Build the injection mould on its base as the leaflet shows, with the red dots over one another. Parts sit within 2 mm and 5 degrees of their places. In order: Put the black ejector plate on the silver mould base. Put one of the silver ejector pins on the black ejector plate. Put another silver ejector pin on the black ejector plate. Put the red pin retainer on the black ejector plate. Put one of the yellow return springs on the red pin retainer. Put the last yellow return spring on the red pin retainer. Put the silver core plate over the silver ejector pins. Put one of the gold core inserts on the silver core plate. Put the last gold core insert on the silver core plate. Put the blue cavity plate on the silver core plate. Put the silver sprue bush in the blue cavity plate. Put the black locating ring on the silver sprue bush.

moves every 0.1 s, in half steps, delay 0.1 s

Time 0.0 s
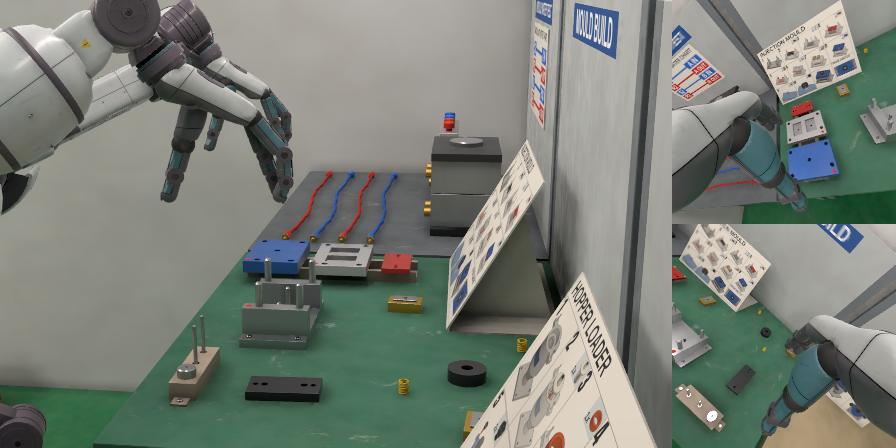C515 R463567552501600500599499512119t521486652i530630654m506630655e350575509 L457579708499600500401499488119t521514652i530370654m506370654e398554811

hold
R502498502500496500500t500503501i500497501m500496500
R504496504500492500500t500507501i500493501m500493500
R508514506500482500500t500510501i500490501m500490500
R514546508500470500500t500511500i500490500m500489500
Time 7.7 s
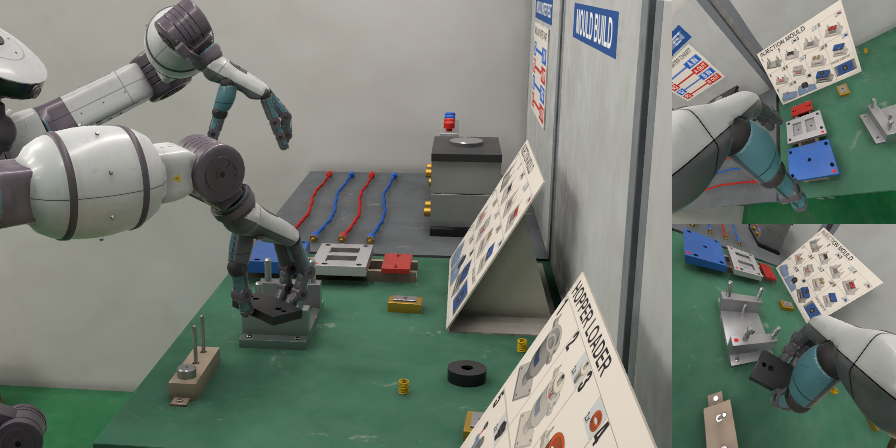C515 R473618593499600500580501560050t522523653i530593654m506594655e360563513 L457579708499600500401499488119t521514652i530370654m506370654e398554811

R510458596500550498500
R510458594500550498500
R510458594500550498500
R508462592500548498500
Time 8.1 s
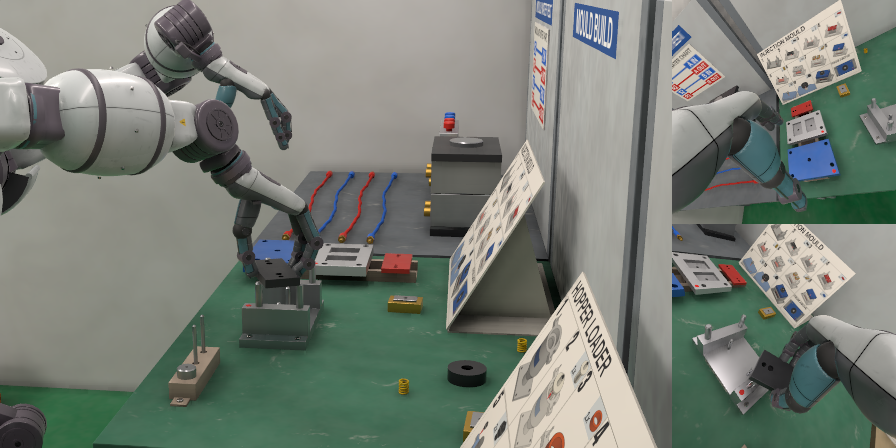C515 R475610612499600500596501526050t522523653i530593654m506594655e369536526 L457579708499600500401499488119t521514652i530370654m506370654e398553811

R508470586500544498500
R506492568498536498500
R506518550498528498500e550474556
R502540528500516500500e550518518
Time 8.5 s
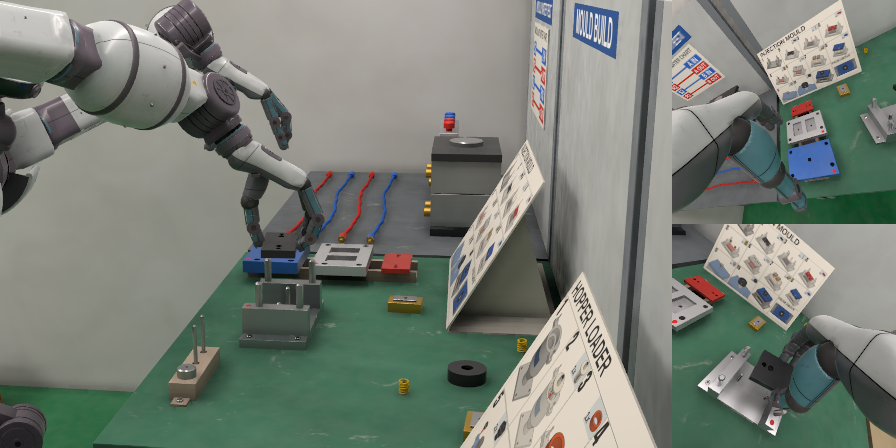C515 R477605630499600500600501495050t522523653i530593654m506594655e379514547 L457579708499600500401499488119t521514652i530370654m506370654e398553811

R502556510502508500500e542528502
R500558502
R498556502
R498546502
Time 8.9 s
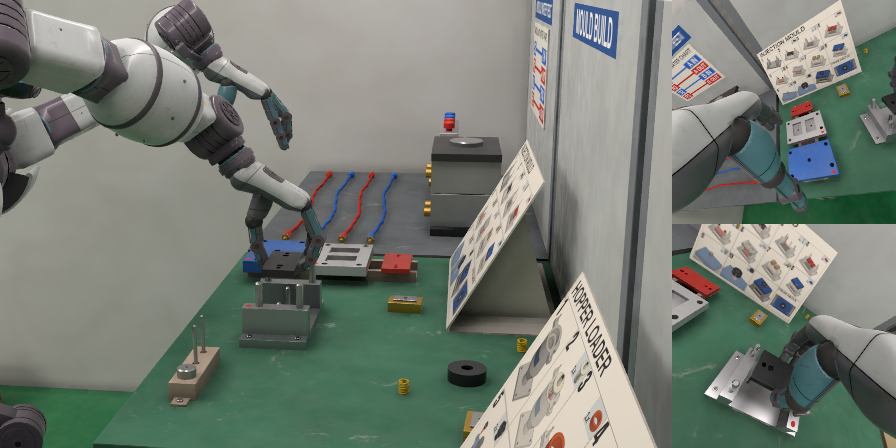C515 R478616634499600501599501486050t522523653i530593654m506594655e388518550 L458579707499600500401499488119t521514652i530370654m506370654e398553811

R498536500
R498518498
hold
hold
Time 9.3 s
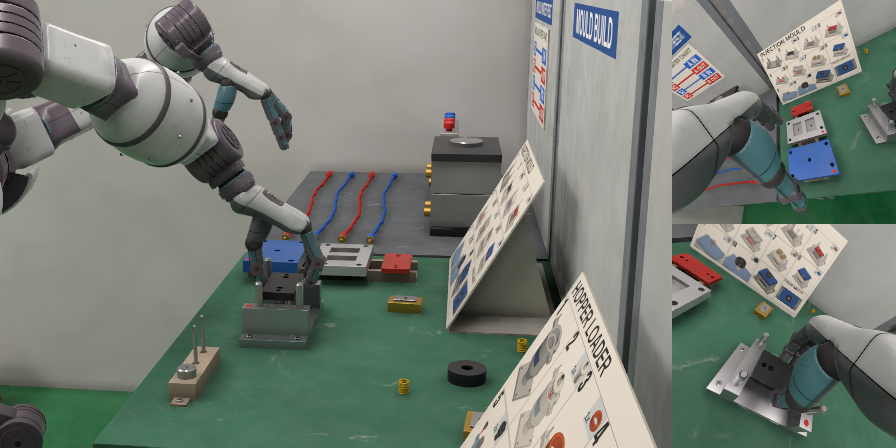C515 R477625634500600501599501487050t522523653i530593654m506594655e392520551 L458579708499600500401499488119t521514652i530370654m506370654e398553811

hold
hold
hold
R500502500498502500500e506508498
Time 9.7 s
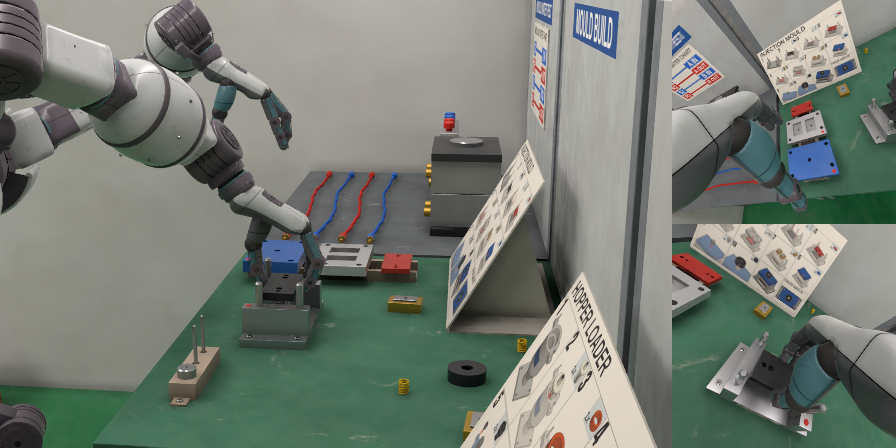C515 R477624634500600501599500487050t522523653i530593654m506594655e392520550 L457579708499600500401499488119t521514652i530370654m506370654e398553811

R502508498e510518494
R502512498e512524490
R500512498e510526488
R498518500500500498500e510520492
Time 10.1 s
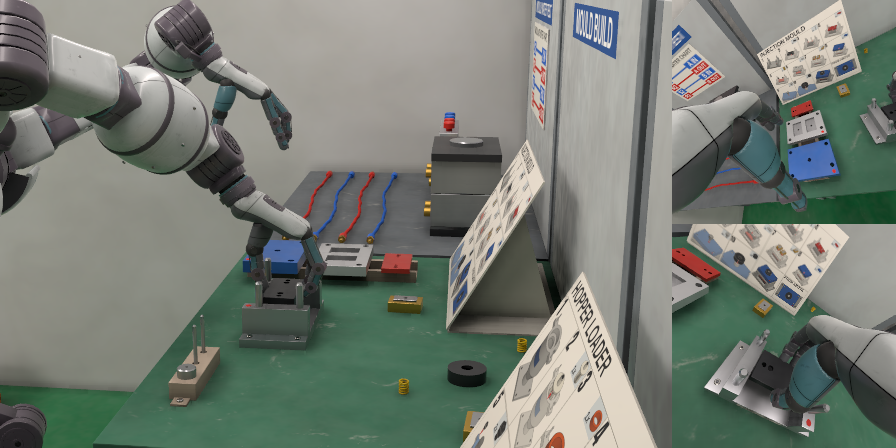C515 R478627633500600500599500486050t521523653i530593654m506594654e394524549 L457579708499600500401499488119t521514652i530370654m506370654e398554811

R498528500
R500532500
R500530500
R498524500
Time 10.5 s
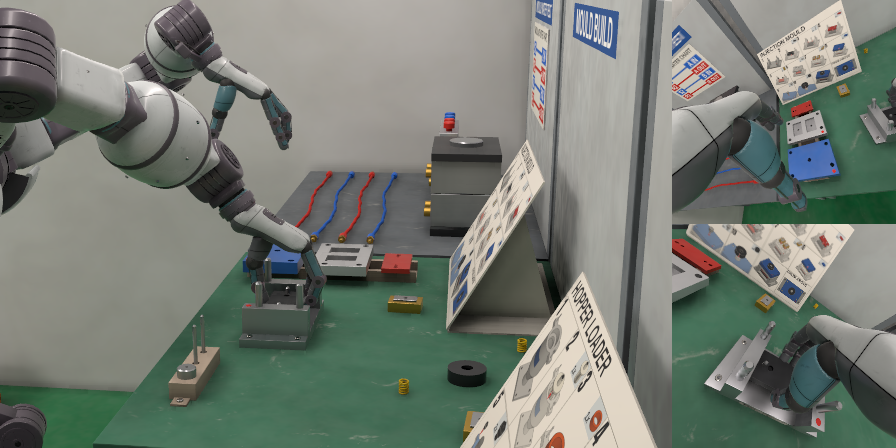C515 R478633633500600500599500486050t521523653i530593654m506594655e397527548 L457579708499600500401499488119t521514652i530370654m506370654e398553811

R498514500
R498506500
hold
hold
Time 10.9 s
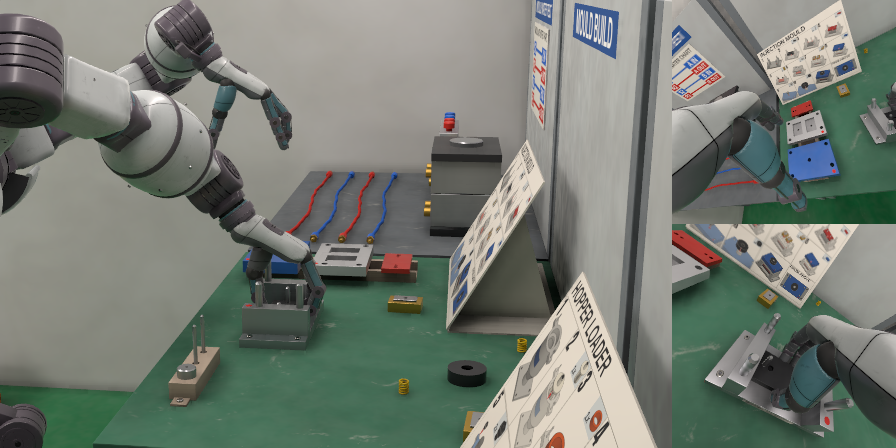C515 R478637633501600500599499486050t521523653i530593654m506594655e399529549 L457579708499600500401499488119t521514652i530370654m506370654e398554811

R500500500t503521496i499486498m501493498
Rt501507499i500495499m500497499
Rt500499500i500501500m500501500
hold
Ri500501500m500501500
Rt499500500i500501500m500501500
Rt500498500i500503500m500503500
Rt500493500i500507500m500507500
Rt500492500i500507500
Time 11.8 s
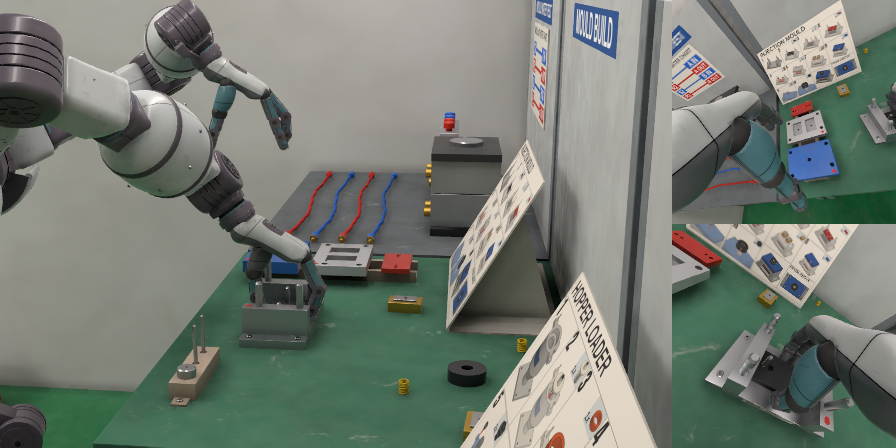C515 R478637633501600500599499486057t521519653i530596654m506597655e399529549 L457579708499600500401499488119t521514652i530370654m506370654e398554811

Rt500495500i500504500m500504500
Rt500499500m500501500
hold
R500498500
R500488500
R500480500
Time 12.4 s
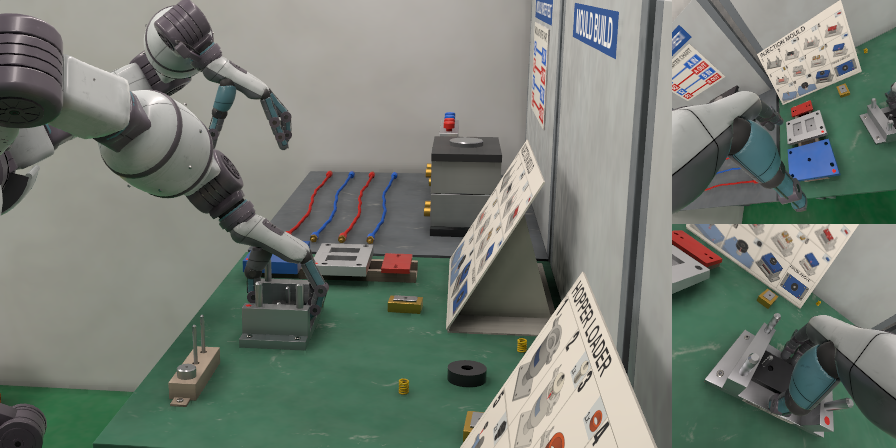C515 R478637633500600500599500486068t521514653i530602654m506602655e399529549 L457579708499600500401499488119t521514652i530370654m506370654e398554811

R500482500
hold
hold
hold
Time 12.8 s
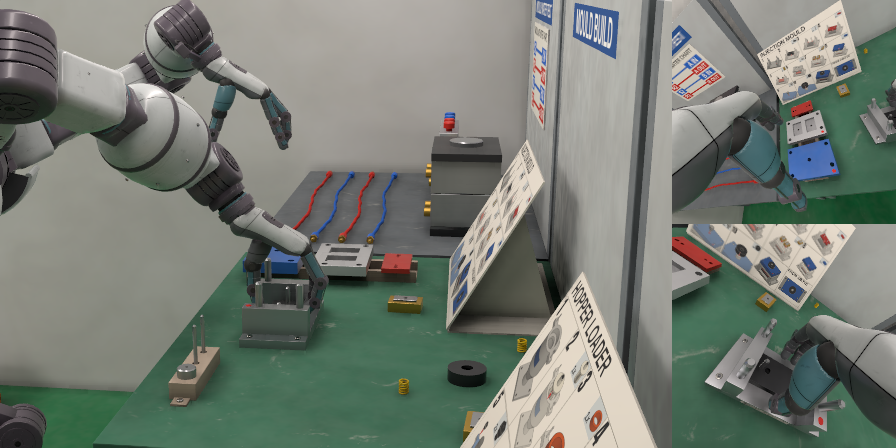C515 R477634633501600500599499486068t521514653i530602654m506602655e397528548 L457579708499600500401499488119t521514652i530370654m506370654e398554811

Ri499501500m500499500
Rt500494501i498508502m500486494
Rt500484501i495518501m501464476
Rt500480500i493520499m502457454
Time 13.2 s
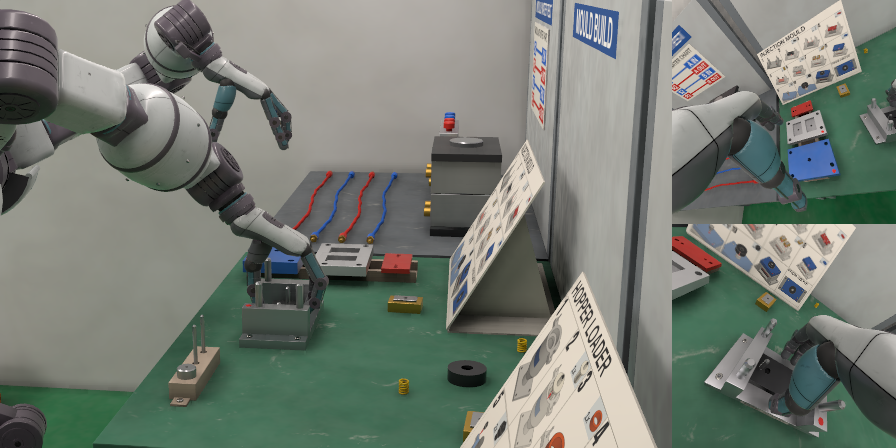C515 R478634633500600500599500486068t521513654i529604655m506598653e397528548 L457579708499600500401499488119t521514652i530370654m506370654e398554811

Rt501480498i494518497m502469451
Rt500487497i496511497
Rt500493498
Rm501499493
